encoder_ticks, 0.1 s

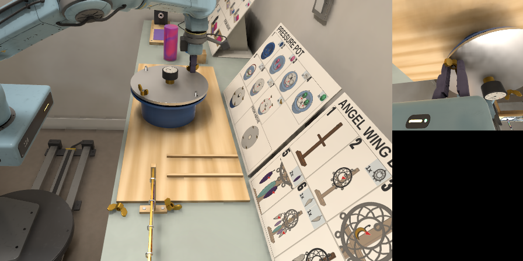R joints 18 57 62 76 -77 90 -165, 656 120 136, 0 0 -100, 4 -100 0, 14. Torso joints 448. Base. Camera 565 -737 549, 11 79 -60, 99 -8 8
2258,2698,2753,2908,1176,3072,167,14,448,0,0,2048

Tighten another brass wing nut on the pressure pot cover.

2257,2698,2754,2908,1176,3072,167,0,448,0,0,2048
